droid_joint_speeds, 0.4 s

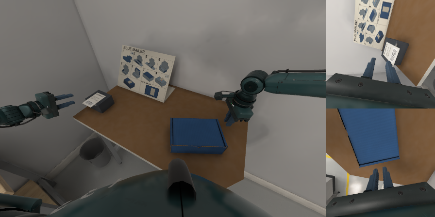R joints 105 47 -122 101 95 -66 -44, 471 -241 149, 4 1 -100, 100 8 4, 13. L joints 86 81 -124 72 -149 -35 144, 530 528 159, 87 -36 -34, -31 13 -94, 30. Torso joints 494. Base. Camera 109 8 574, 70 7 -71, 10 -99 0

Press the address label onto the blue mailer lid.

[0.00, 0.00, 0.00, 0.00, 0.00, 0.00, 0.00, 0.88, -0.72, -0.57, 0.16, -0.68, 0.81, -0.48, -0.54, 0.73, 0.001, 0.000, 0.000, 0.000]
